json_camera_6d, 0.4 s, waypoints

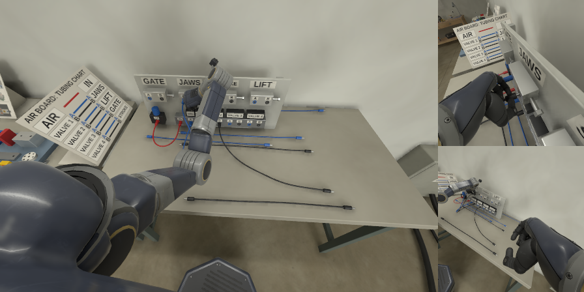R 574 118 217, -40 43 81, -13 -90 42, 10, tips 17 29 106, 18 64 108, 6 44 74, -10 40 66, -21 39 59. L -104 -186 779, 3 26 97, 100 4 -4, 1, tips 17 -37 106, 18 -59 108, 7 -45 63, -10 -42 56, -22 -42 51. Base. Head 24 50. Camera 1514, 0 -64 -77
{"right": {"position": [0.574, 0.118, 0.217], "rotation": [-0.906, -0.060, -0.419, -0.132, -0.900, 0.416], "gripper": 0.010, "thumb": [0.017, 0.029, 0.106], "index": [0.018, 0.064, 0.108], "middle": [0.006, 0.044, 0.074], "ring": [-0.010, 0.040, 0.066], "little": [-0.021, 0.039, 0.059]}, "left": {"position": [-0.104, -0.186, 0.779], "rotation": [0.048, -0.965, 0.259, 0.999, 0.039, -0.038], "gripper": 0.001, "thumb": [0.017, -0.037, 0.106], "index": [0.018, -0.059, 0.108], "middle": [0.007, -0.045, 0.063], "ring": [-0.010, -0.042, 0.056], "little": [-0.022, -0.042, 0.051]}, "base": [0.000, 0.000, 0.000], "head": [0.419, 0.872]}

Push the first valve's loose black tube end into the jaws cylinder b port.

{"right": {"position": [0.574, 0.118, 0.217], "rotation": [-0.906, -0.060, -0.419, -0.133, -0.900, 0.416], "gripper": 0.009, "thumb": [0.017, 0.030, 0.106], "index": [0.018, 0.064, 0.108], "middle": [0.006, 0.044, 0.074], "ring": [-0.010, 0.040, 0.066], "little": [-0.022, 0.040, 0.059]}, "left": {"position": [-0.102, -0.190, 0.777], "rotation": [0.051, -0.966, 0.254, 0.998, 0.043, -0.040], "gripper": 0.000, "thumb": [0.021, -0.057, 0.092], "index": [0.023, -0.038, 0.094], "middle": [0.007, -0.045, 0.063], "ring": [-0.010, -0.042, 0.056], "little": [-0.021, -0.042, 0.051]}, "base": [0.000, 0.000, 0.000], "head": [0.419, 0.872]}
